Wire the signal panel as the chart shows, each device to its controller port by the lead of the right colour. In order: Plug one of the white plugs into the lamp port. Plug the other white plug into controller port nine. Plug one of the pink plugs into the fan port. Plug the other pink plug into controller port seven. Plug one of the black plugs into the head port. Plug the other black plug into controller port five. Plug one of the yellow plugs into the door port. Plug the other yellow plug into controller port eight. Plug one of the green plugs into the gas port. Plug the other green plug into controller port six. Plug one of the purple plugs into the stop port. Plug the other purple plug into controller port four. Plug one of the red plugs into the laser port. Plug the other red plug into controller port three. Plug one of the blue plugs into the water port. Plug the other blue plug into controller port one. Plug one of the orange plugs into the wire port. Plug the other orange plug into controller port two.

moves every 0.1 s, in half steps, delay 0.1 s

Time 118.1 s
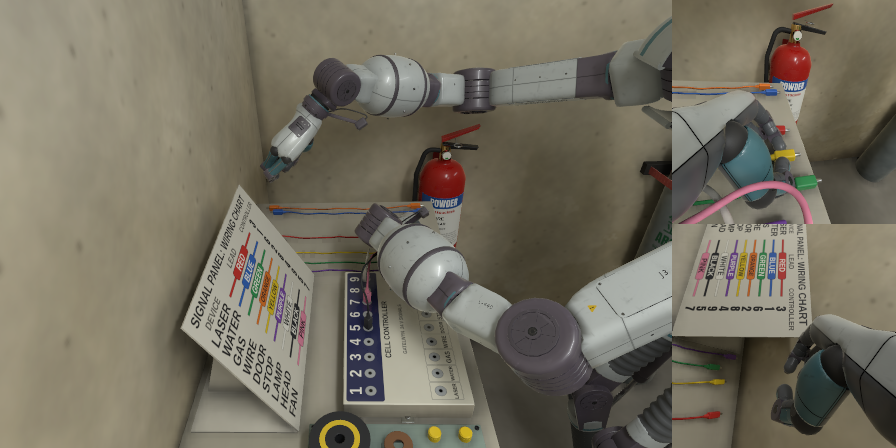C534 R462629496456584531447503415008t524538633i526579635m509554593e590604563 L556685496561579504507500400000t524457633i527428635m509446584e574635368

R505516499502494504500 L503424483500504523500m500500497e477450461
R509534501505488508500 L500426484499506525500t501492497i501508496m500499498
R514554504505484510500 L500428484498508527500t501490496i502510495m500499498
R517564503505482515500 L503424483499512529500t501489495i502512494m500498499
R519566504505480515500 L502426480500516531500t502488494i503513493m500499499
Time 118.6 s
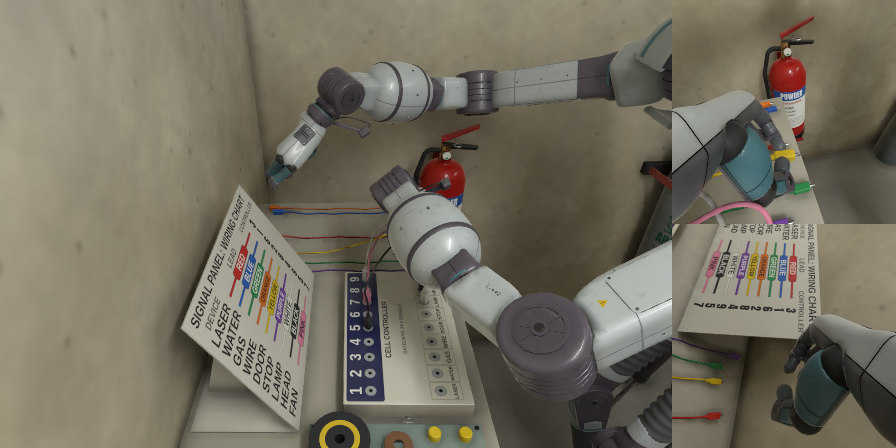C534 R464636496449580530454503411008t524538633i526579635m509554593e595609566 L556665491540592501502500400000t524457633i527428636m509445579e568620357

R518564501503480514500 L502434480501518533500t502486493i502514492e481446477
R515560502503480514500 L501444482502520532500i502514492e483450478
R516558500503482514500 L503452483502520532500
R515556502502482513500 L503464483503520530500t502487494i503514493
R512550503502484513500 L500468484505522531500t502490495i502511494
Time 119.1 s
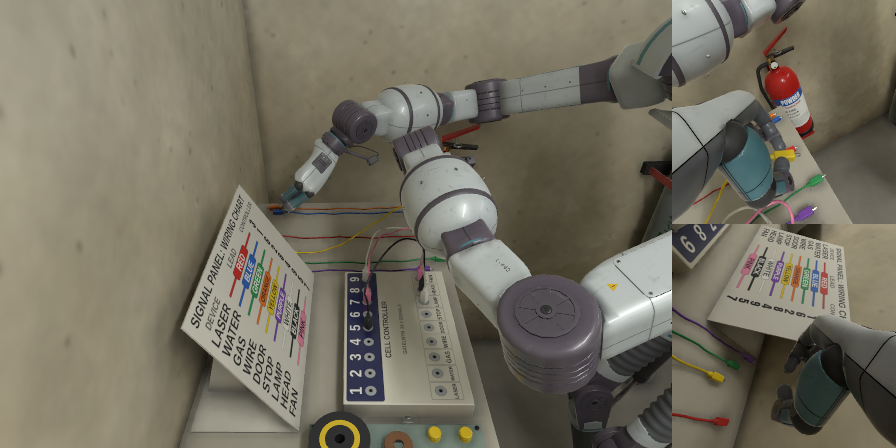C534 R468652496435572522469502405008t524538633i526579635m509554593e604616571 L555650486511599499486500401000t523457633i527428636m509444579e564609352

R512548503503484511500 L502474485508522530500
R513548501501486510500 L502480485509522528500t501494498i501507497
R515554502500484512500 L501490487507520523500
R515562502501480514500 L501494491506514517500
R511548504500486512500 L502498497504508509500i501507496
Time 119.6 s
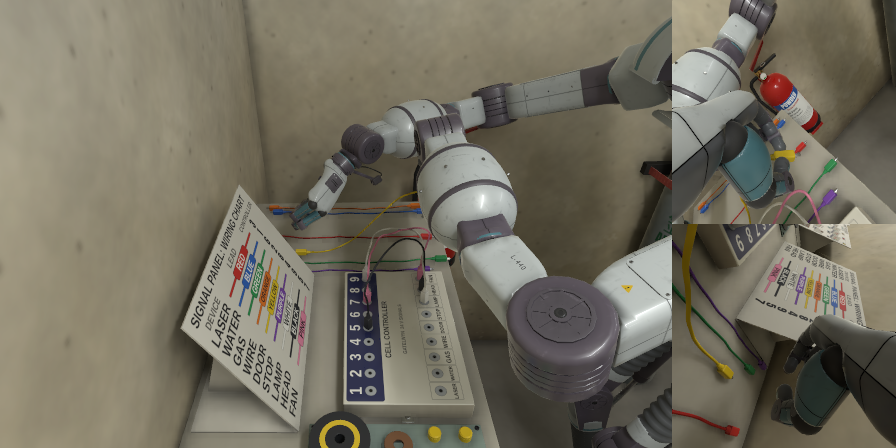C534 R471665496425565513484501401008t524538633i526579635m509554593e610620574 L554645483487599506467501405001t523457633i527428636m509444579e565606346

hold
R500502500499498502500
hold
hold
hold
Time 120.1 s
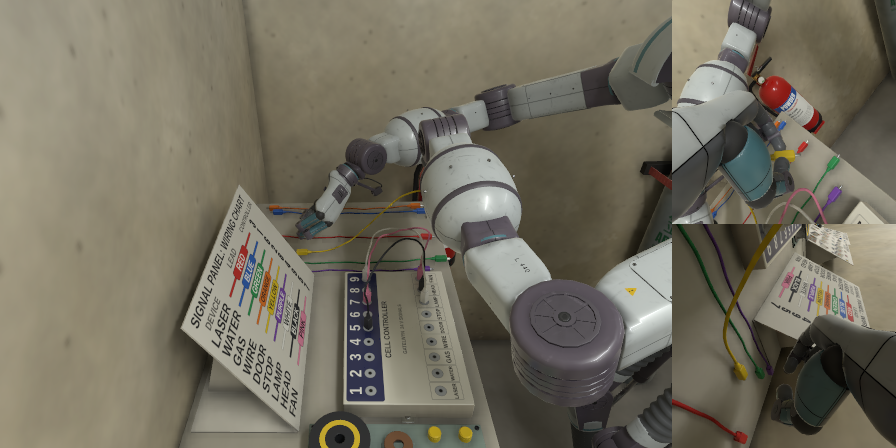C534 R472669497422561509488500401008t524538633i526579635m509554593e612620574 L554645483484598507465501406001t523457633i527428636m509444579e565606346

R502522497502498504500 L500500500499500502500
R503546495503498507500
R505558496500498507500
R501550498501498505500
R501544498
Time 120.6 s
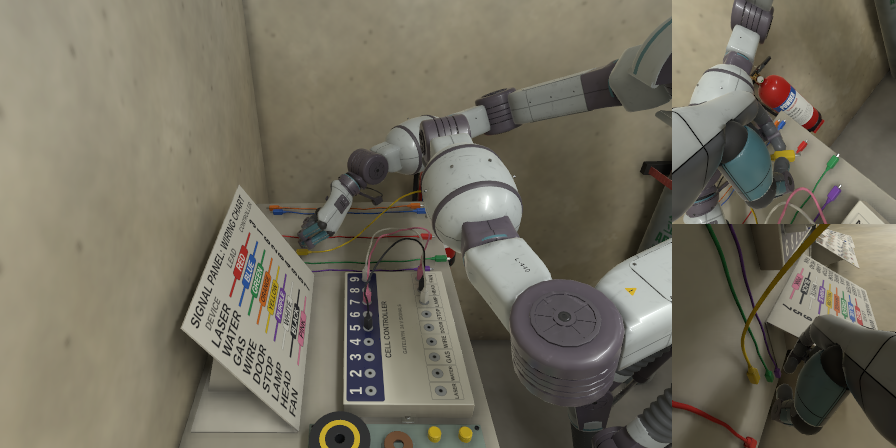C534 R472678496419558508490500401008t524538633i526579635m509554593e613625573 L554645482484598507465501406001t523457633i527428636m509444579e565606346

R501540498
R502534501
R500526500e498502496
R500522500
R500516500
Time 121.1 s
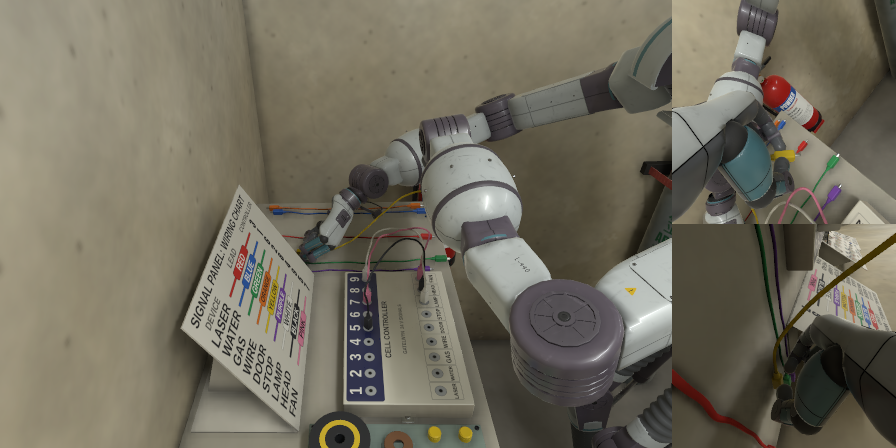C534 R472686496419558508490501400008t524538633i526579635m509554593e613627571 L554645482484598507465501406001t523457633i527428636m509444579e565606346

R501512498
R500504500
hold
hold
hold
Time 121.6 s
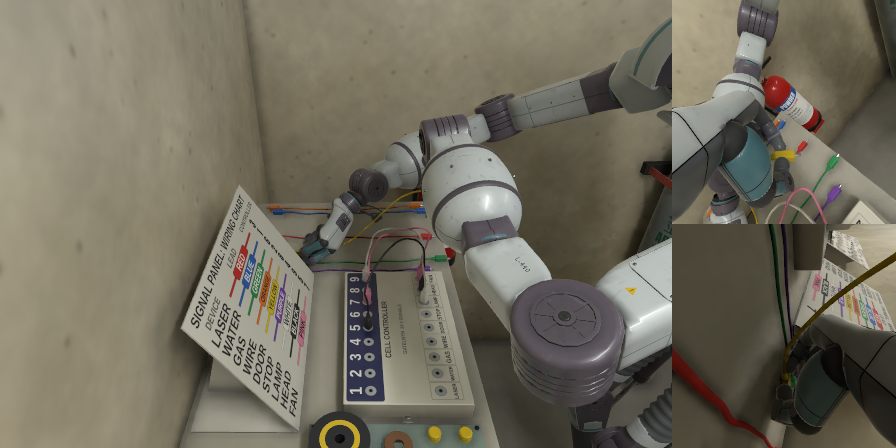C534 R472688496419558508490501400008t524538633i526579635m509554593e612627571 L554645482484598507465501406001t523457633i527428636m509444579e565606346

R500502500t500503500i501497500
R500502500500498500500t500504500i501495500
hold
Rt500503500i501495500
Rt500503500i501495500
Rt500499500i501495500
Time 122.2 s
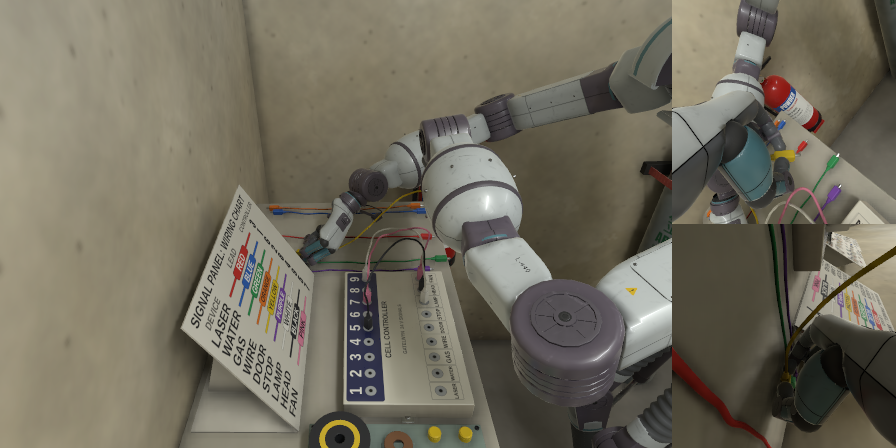C534 R472688495419558508491500400002t524542634i527574636m509554593e612627571 L554645482484598507465501406001t523457633i527428636m509444579e565606346

Rt500502498i500496498m500500499
Rt501507497i501492496m500500496
Rt501511496i502490495
Rt501510496m500500496
R502494501t502514494i503487493m500500496 Lt502492497i502508496
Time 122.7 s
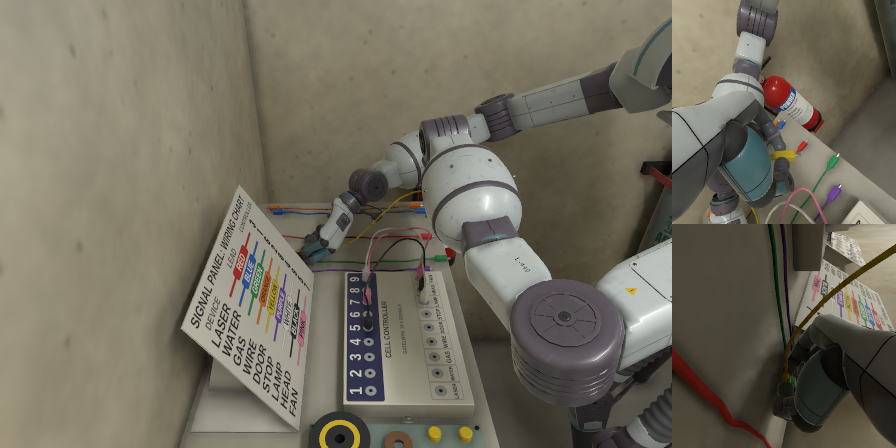C534 R472688495419558508491500400000t524543633i527572635m509554589e612627571 L554645482484598507465501406001t523457633i527428636m509444579e565606346

R505472499499500497500t502517491i503483490m500500496 Lt502491496i502509495
R509446496499502490500t503518491i503482490m500500496 L501500498
R509428493499506483500t502516492i502484491m500500496 L503502495
R509428489497512477500t503514493i503485492m500500496 L509506485501500503500
R507440485495520474500t503516492i503483490m500500496 L519512472502500508500
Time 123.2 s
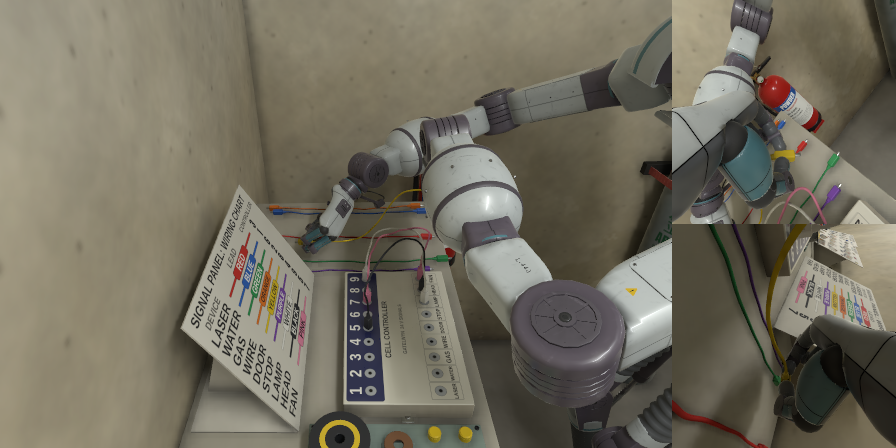C534 R475675494425566510487500401000t524543633i530571636m509554582e611622573 L555645481483598507465500406000t524457633i527428636m509444579e566607344

R505454484494524471500t503518491i500482489m500501497 L525514462503500511500
R504460486493528473500 L524512461504500509500
R503466488491528472500m500501499 L522510464504500509500t502490496i502510495
R504470486490528473500t502515493i502485491m500501499 L519512465502500508500t502491496
R505470484489526472500t502514493 L517510464502500508500i501509495e522498455
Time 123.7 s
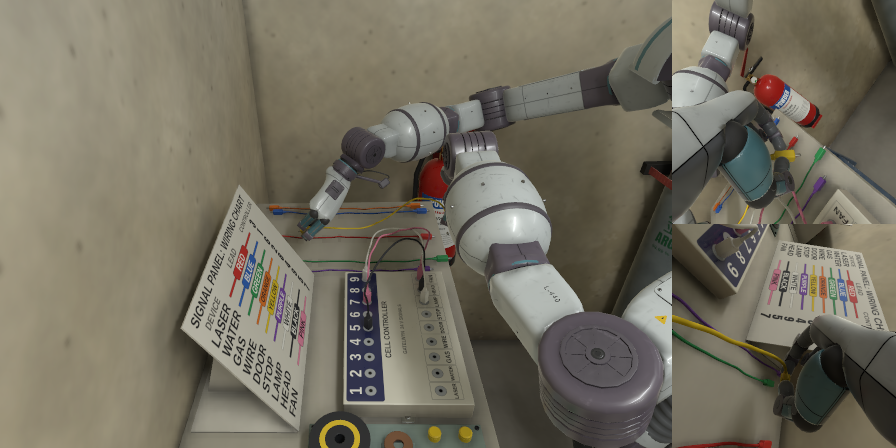C534 R476667492445582519466500406000t524544633i529572636m509556579e606620570 L560648473475596509465500406000t524457633i528428636m509444579e570609335

R507472481487524471500 L513506459504500509500
R507466476485522470500t501510495i499489494 L511504455503502511500
R514470469484518469500 L507506453503502511500
R518466462482516468500t501508496i499491495e469484482 L502502454504502509500
R522468455482514468500 L500500453504502509500
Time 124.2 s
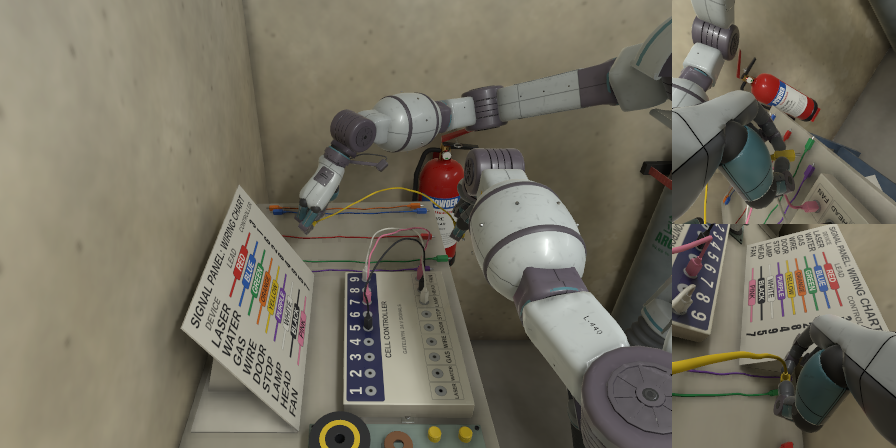C534 R481658484475596515447499415000t523543633i528572636m509556578e597617564 L562649461465593513465500406000t524457633i527428636m509444579e579609319

R524470452480512467500 L500500453504504509500
R527472446477512468500 L499498455504506512500
R528476445476512469500 L500498453503508511500
R530480446478512471500 L498500452504508509500
R529486447477512472500 L498500452504508509500
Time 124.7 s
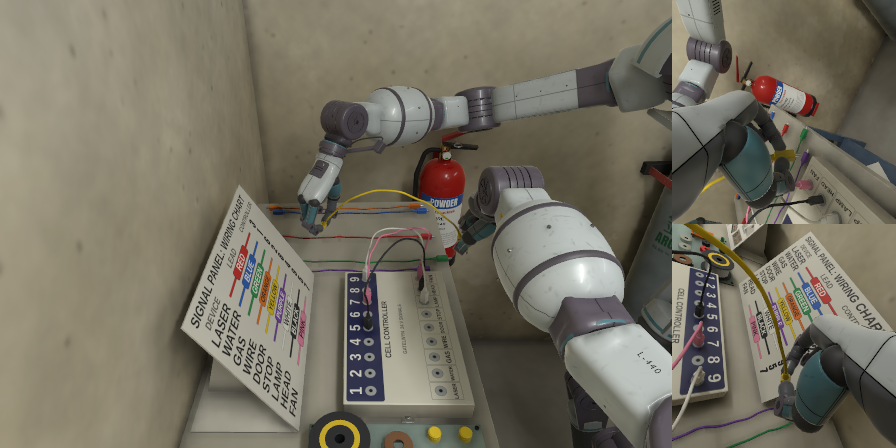C534 R489652470503600497438500422000t523543633i528571636m509556578e592617558 L562649449458589518460499409000t524457633i527428636m509444579e588607306

R529494452475514471500 L498500452505510510500
R526502457474518473500t501509496 L497500454504512509500
R524508461475518476500t501508496 L495498457505512508500e538476455
R522514464474520477500t501509496 L496498460505512508500
R521518466474520477500 L496498460505512508500
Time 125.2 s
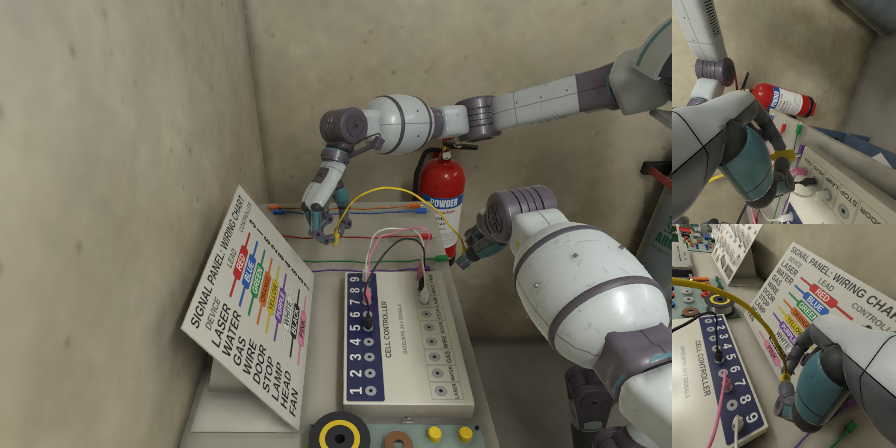C534 R497651457523593473426499433001t523543633i528571636m509556578e593623555 L561648437452584527451500413000t524457633i527428636m509444579e599602293

R527532467473520479500 L496500456505514508500
R536540468473520484500e540546510 L491496445505516510500
R549558476479516488500 L489496437505520510500i502510495
R564574487488508493500t501511495i501489493 L489498440507520509500t502488495i502512494
R559566495 L490498454506516506500t502487494i503513493
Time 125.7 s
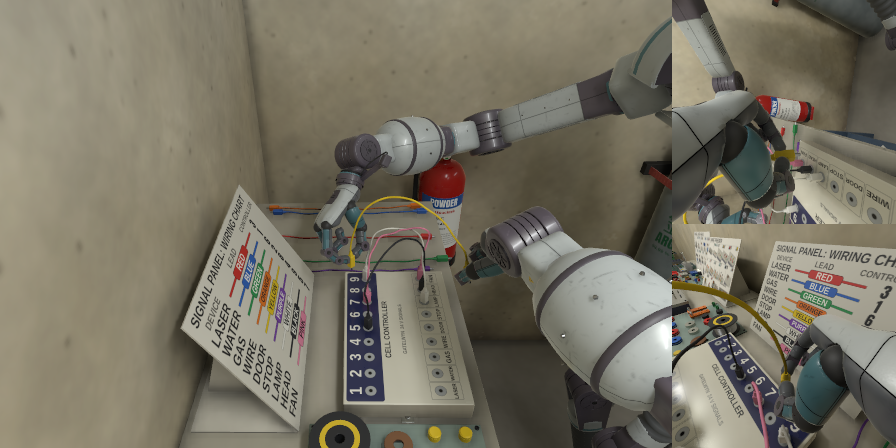C534 R506662450530583453417498444000t523543633i528572636m509556578e601632556 L559647425450579537439499421000t524457633i527428636m509444579e609598285

R533538499t501508497i501491495 L494500478t502485493i503515492
R506510501500500500500t503509496 Lt503483491i503517490
Lt502486493i502514492m500500499
L498504499t501491496i499510495
Lt501492496i497508495
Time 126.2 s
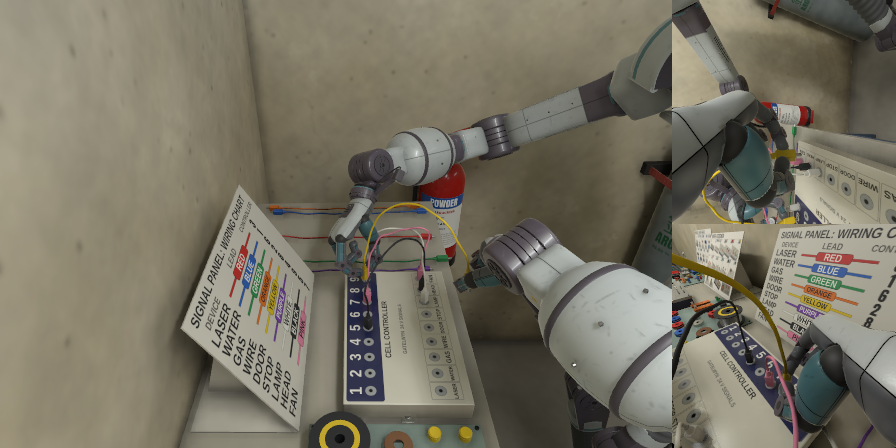C534 R512668450530582452417498445001t523543633i527572636m509556578e608636559 L558647421451577541435500424000t524457633i529429636m509444578e614597281

hold
R503498499
hold
hold
hold
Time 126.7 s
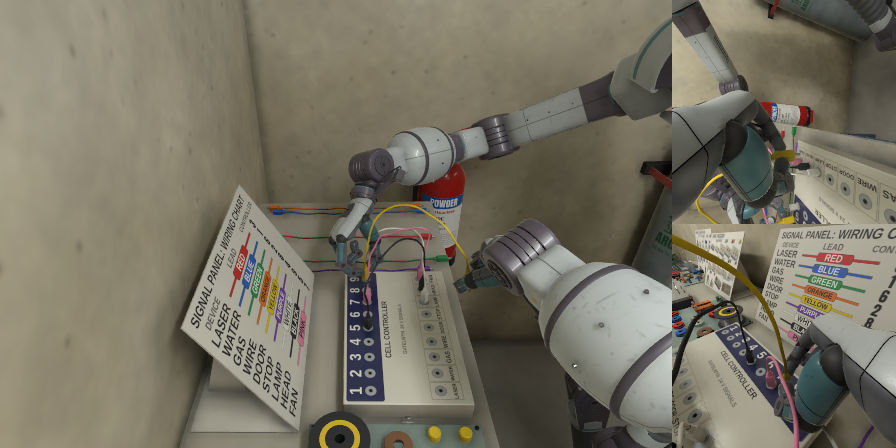C534 R512668449530583452417498444001t523543633i527572636m509556578e608636559 L558647421451577541435500424001t524457633i527428636m509444578e614597281

hold
R502512497498492499500
R504524493498486499500
R504526493 L500500500
R501518498
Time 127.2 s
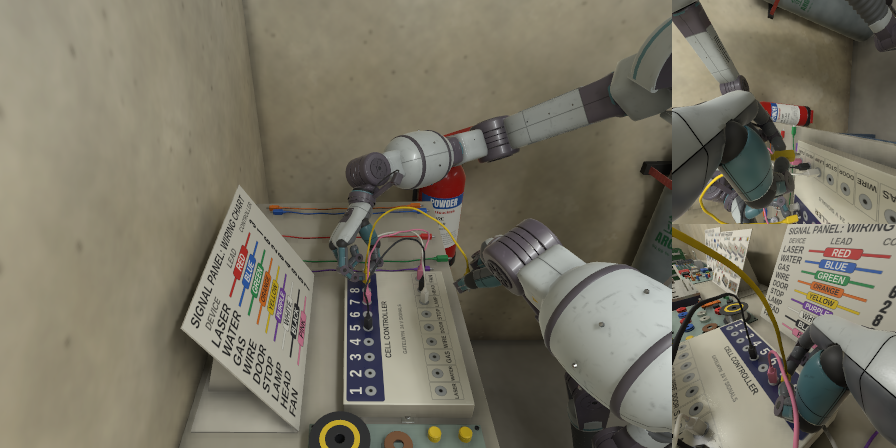C534 R513672449533582453420498439001t523543633i527572636m509556578e607638556 L558647421451577541435500424001t524457633i527428636m509444578e614597281

R500512500
R503510499
R502506497
R503504495
R502504497
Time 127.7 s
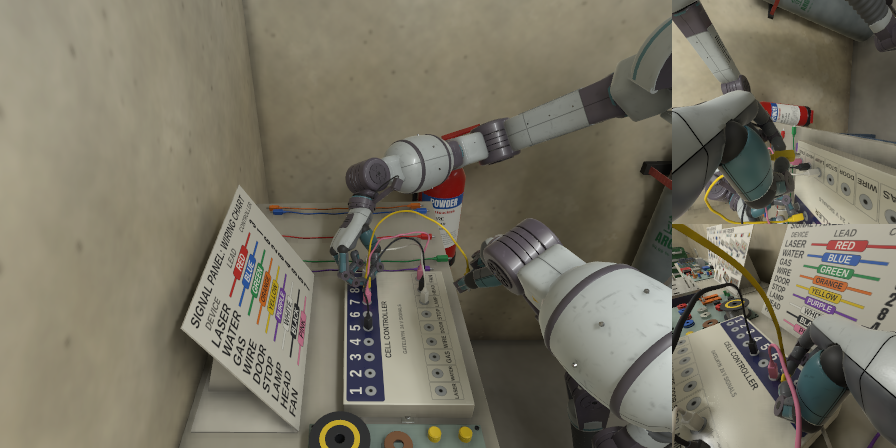C534 R513674448533582453420498439001t523543633i527572636m509556578e607639556 L558647421451577541435500424001t524457633i527428636m509444578e614597281

R500506500
R499506502t502511495i502489494
Rt502513494i502487493
R500504500t503515493i503486492
Rt503516492i503484491
Rt503518492i503482490
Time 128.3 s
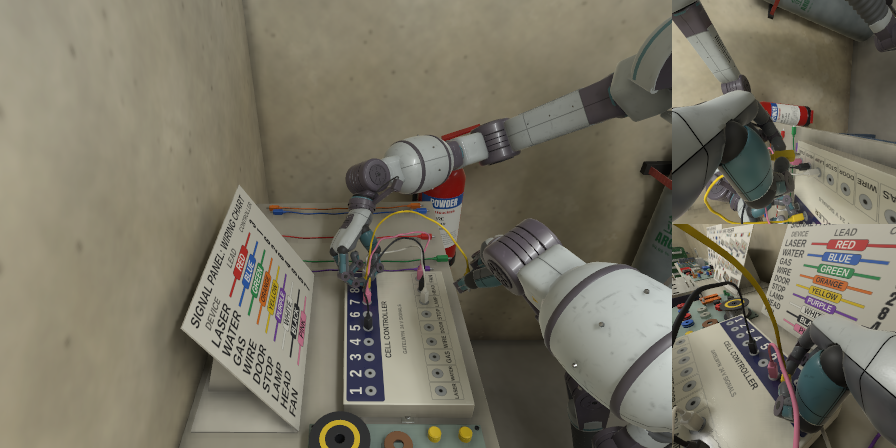C534 R513674448533582453420498439001t523543633i527572636m509556578e607639556 L558647421451577541435500424001t524457633i527428636m509444578e614597281

Rt503519491i504482489
R500504500
R499506497i501482489
R500512500
R500514500
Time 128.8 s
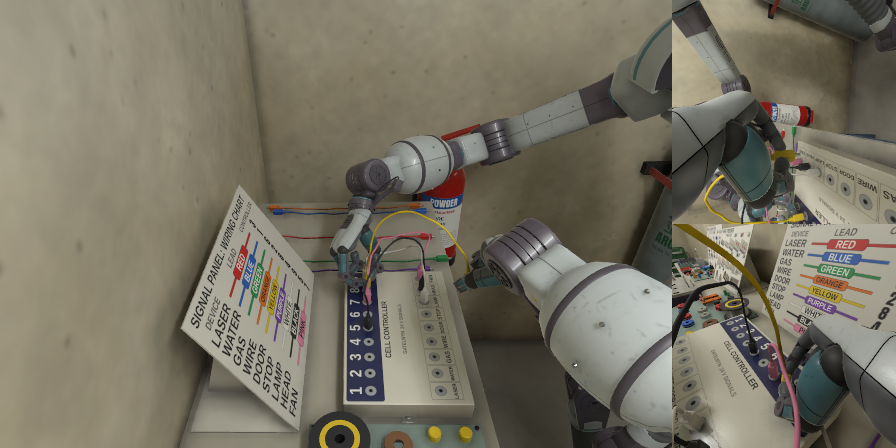C534 R513675448533582453420498439001t523543633i527571636m509556578e608639556 L558647421451577541435500424001t524457633i527428636m509444578e614597281

R500516500
R500518500
R500520500
R501522498
R501524498
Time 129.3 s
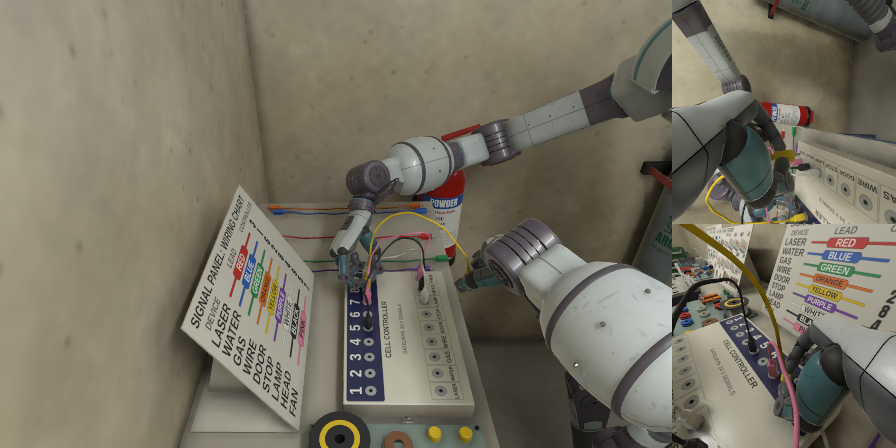C534 R513675448533582453420497440001t523543633i527571636m509556578e608639556 L559647421451577541435500424001t524457633i527428636m509444578e614597281

hold
hold
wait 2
R501512498t503517492i503484490m500499502
R500506500t502509496i501493495m500499506
R500504500t501499500i499503499m500499510
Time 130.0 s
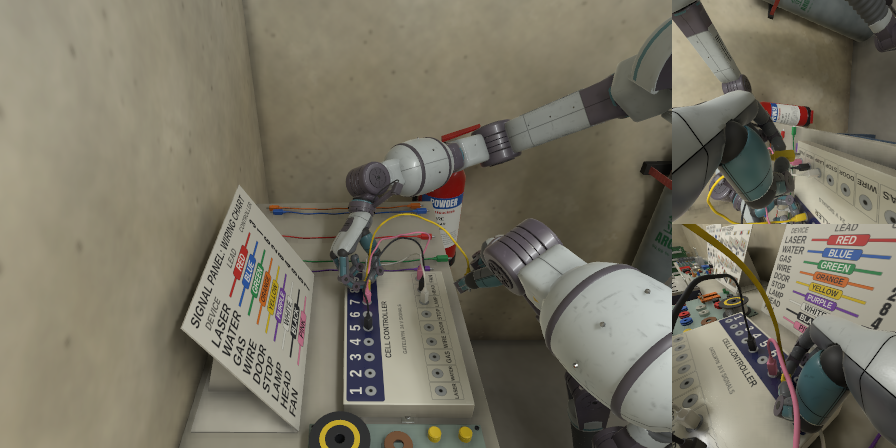C534 R513676448533582453420498439000t523543633i527572636m509555581e608640555 L559647421451577541435500424001t524457633i527428636m509444578e614597281

Rt501495501i499507500m500501509
R500502500t501494501i499508500m500500507
R500500500m500499505
R500498500t500497500i500501500
R500494500t500499500
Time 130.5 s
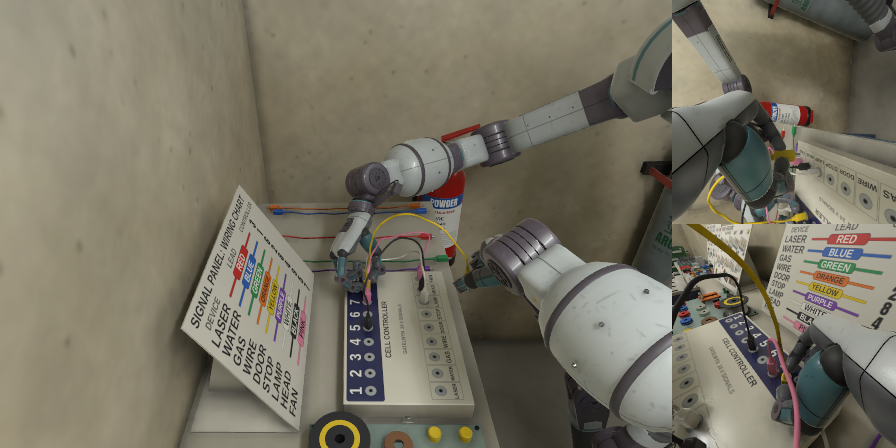C534 R513676448533582453420498439009t524537633i526580635m509554592e608640555 L558647421451577541435500424001t524457633i527428636m509444578e614597281

R500476500t500501500
R497454501 L500502500502500501500
R486438503500498500500e479470508 L500504493510502506500
R473436510502496501500 L497508486518504509500
R453440523504492500500 L492514481523506512500t502490496i502510495m500500501
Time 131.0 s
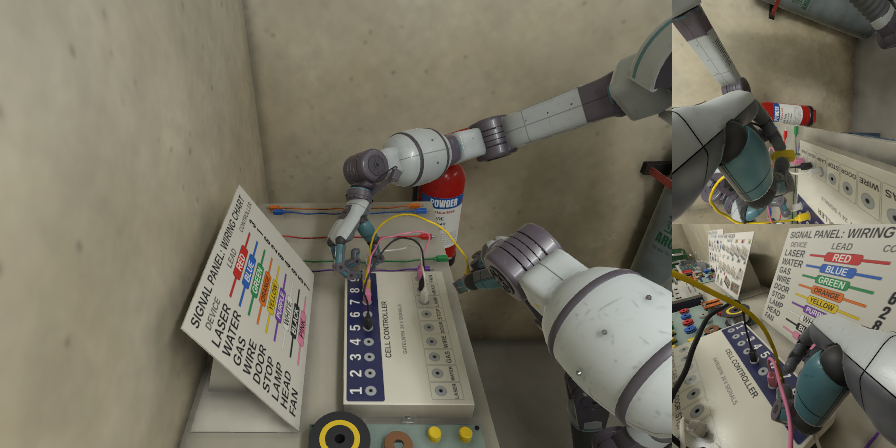C534 R510665450533582454421498439008t524538633i526579635m509554593e604634557 L558647420449573546434502425001t524457633i527428636m509444578e618598279

R438446533506488501500 L487520483527506514500t502491496i502509495
R429448537510482503500 L478532487527506514500t502490496i502510495
R431448533511474504500 L468542490524504510500e525542501
R445450521509468505500 L463548496516502508500t502491496i501509495e507542511
R461456511506466506500 L460550501509500505500e493540519
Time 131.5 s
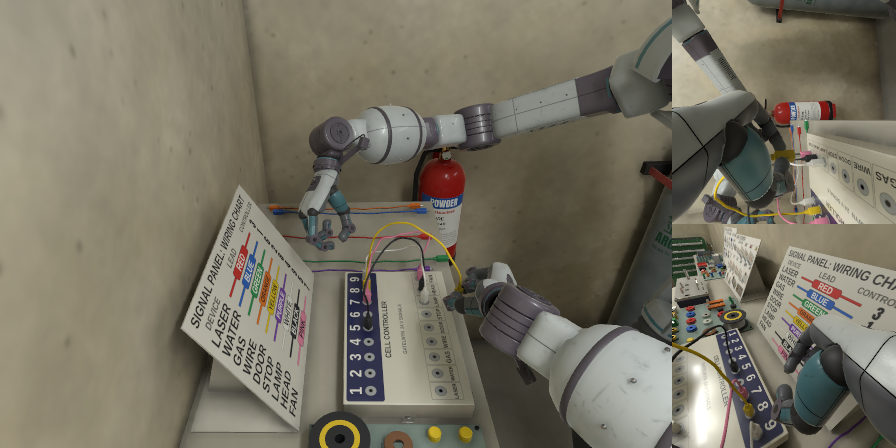C534 R495651458538586467434500425008t524538633i526579635m509554593e588623548 L551655418445556562431511429000t524457633i527428636m509444579e626607278

R477466503504464505500 L456554511e479540527
R487472502504464505500 L456552515e473538530
R494486499503478502500 L471536513500500500500t502490496i502510495e480526521
R496494500502492501500
R502500501
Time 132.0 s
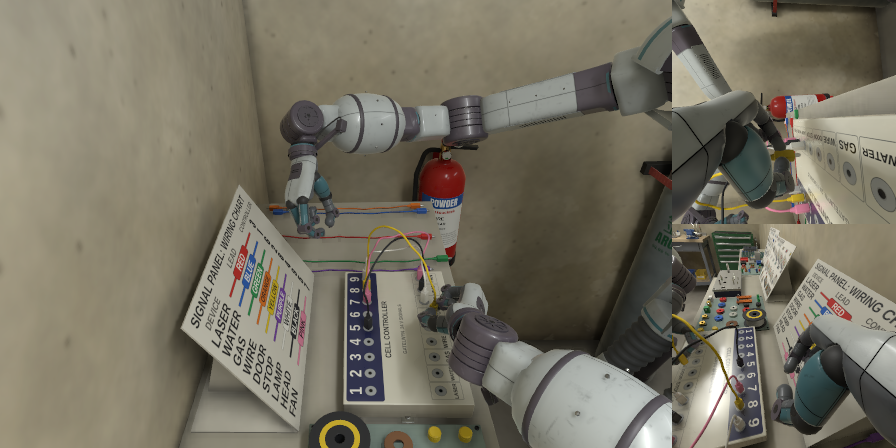C534 R491646459542588478453500412008t524538633i526579635m509554593e579616540 L543665420445555563430512429000t524457633i527428636m509444579e621615284

Lt502491496i502509495
hold
R498502499
R497504498
R497506498
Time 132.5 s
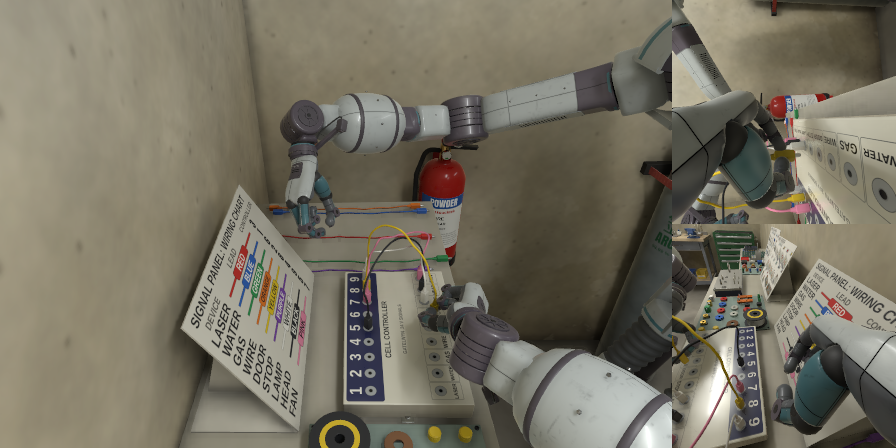C534 R491645459542588478453500412008t524538633i526579635m509554593e579616540 L543665420445555563430511429000t524457633i527428636m509444579e621615283

hold
hold
hold
hold
L498510503501500498500
L495520504502500497500
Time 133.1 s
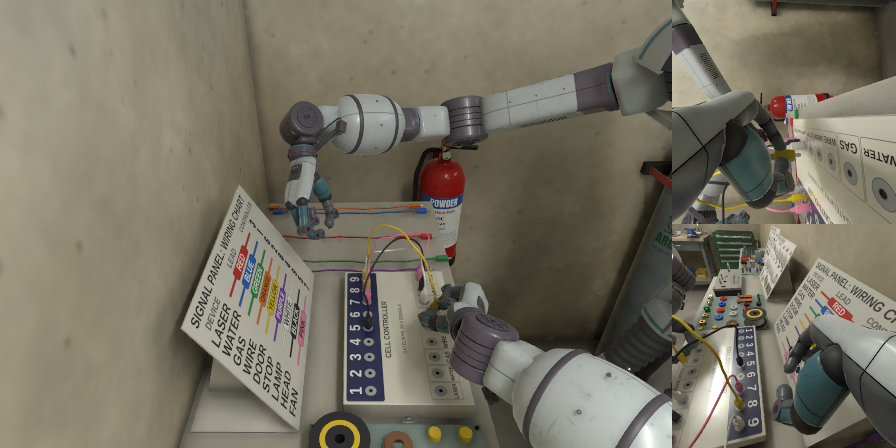C534 R491646459542588478453500412008t524538633i526579635m509554593e579616540 L543665420445555563430511429000t524457633i527428636m509444579e621615284

L495526504503500495500
L493524503
L496520502499500497500
L500516500
L500510500
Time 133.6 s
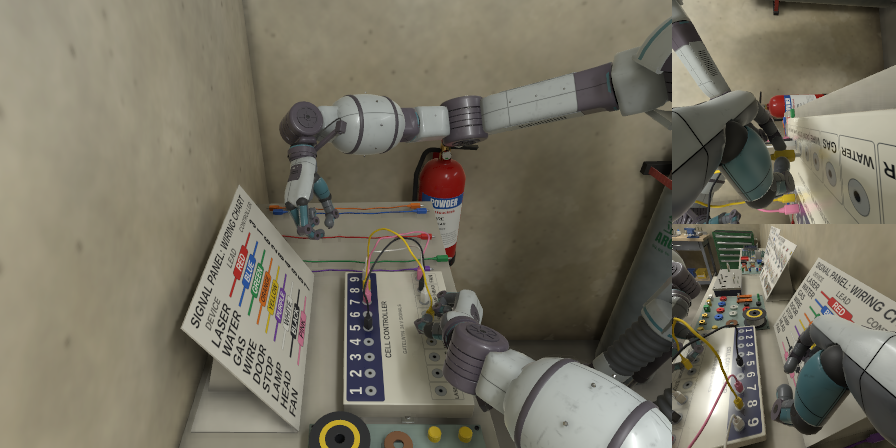C534 R491646459542588478453500412008t524538633i526579635m509554593e579616540 L542670421447556564431515429000t524457633i528428636m509444579e621619286

L500510500
R500500500 L500508500
L500510500
hold
L500508500t502489496i501511495
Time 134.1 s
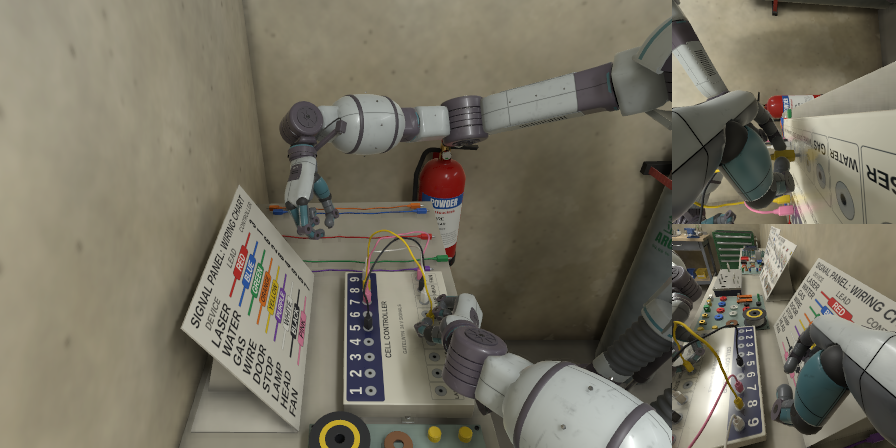C534 R491646459542588478453500412008t524538633i526579635m509554593e579616540 L542673421447556564431515429000t524457633i527428636m509444579e621620286

Lt503488495i502512494
Lt503486493i502514492
L497506501t504484492i503516491
L497508501t504482491i504517490
L497510501i504518489
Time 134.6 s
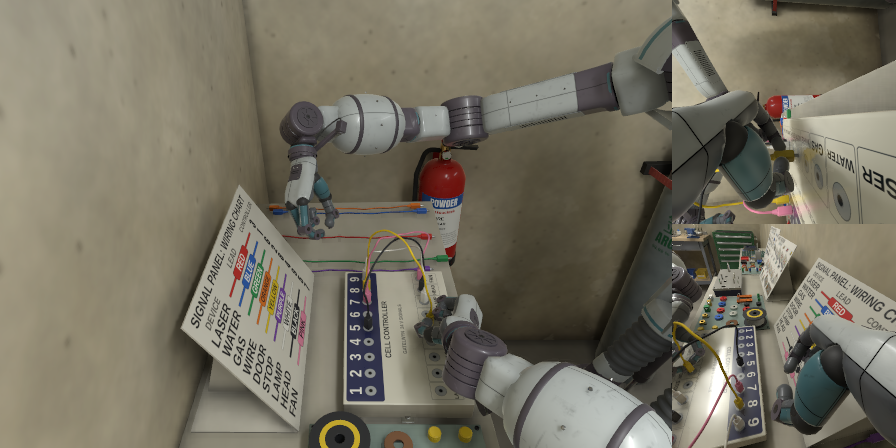C534 R491646459542588478453500412008t524538633i526579635m509554593e579616540 L542673421447556564431514429000t523457633i527428636m509444579e621620287

L499512502
L497514501
L498516499
L497518501
L500518500e498504503
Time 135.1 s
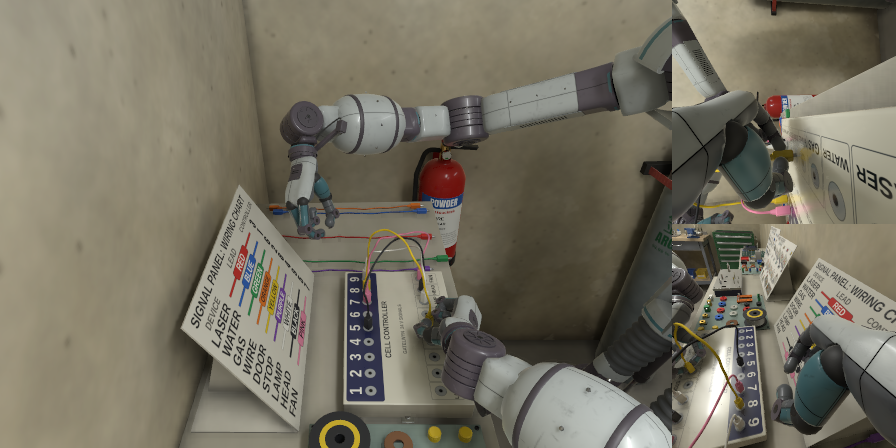C534 R491646459542588478453500412008t524538633i526579635m509554593e579616539 L542674421447556564431514429000t522456632i527428636m509444579e621621287

L500520500e498504503
L500520500e501506503
Le501508503
hold
hold
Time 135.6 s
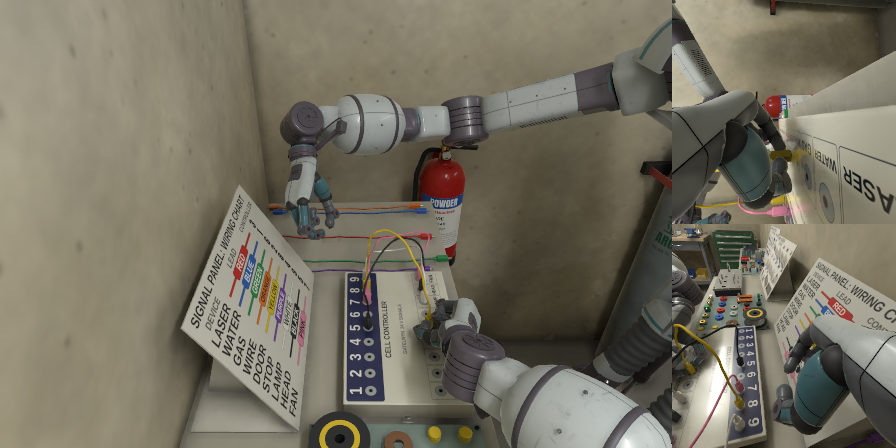C534 R491646459542588478453500412008t524538633i526579635m509554593e579616540 L542676422447556564431514429000t521456632i527428636m509444579e621621287

hold
L500508500t504487494i503514492
L500504500t501495498i501505498
L499502502t500501500i500499500
L499500502
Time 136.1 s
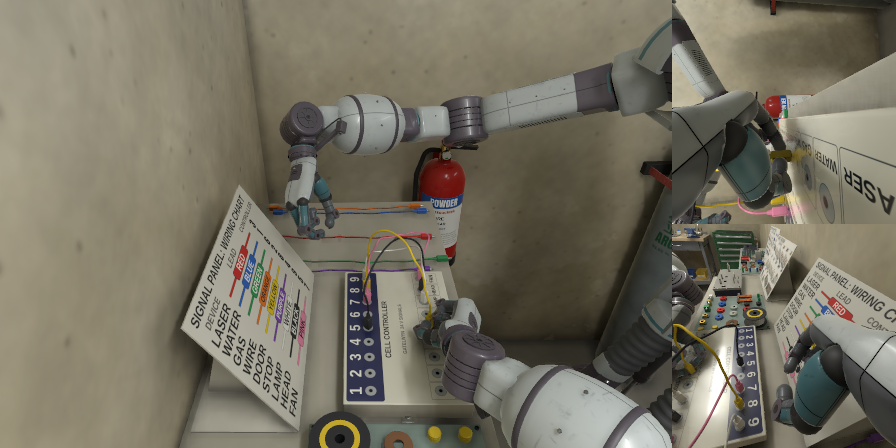C534 R491646459542588478453500412008t524538633i526579635m509554593e579616540 L542676421447556564431514429000t520457632i527427636m509444579e621621287

Lt500501500
L500498500t500501500i500499500
L500498500t500503500i499497500
R499500502 L500494500t500505500i499495499
R496498507501498505500 L502472501m500500501
